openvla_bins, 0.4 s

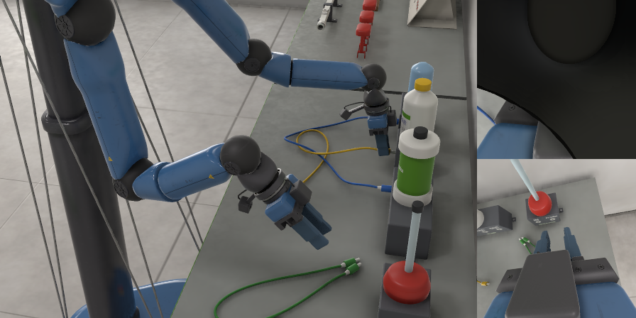R 158 145 1296, 69 68 25, -25 55 -80, 30. L 408 -28 1902, 24 84 49, -25 54 -80, 16. Base. Camera 1909, -3 -83 -56

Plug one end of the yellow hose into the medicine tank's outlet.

128 128 128 128 128 128 83 121 127 130 128 128 128 1 129 128 128
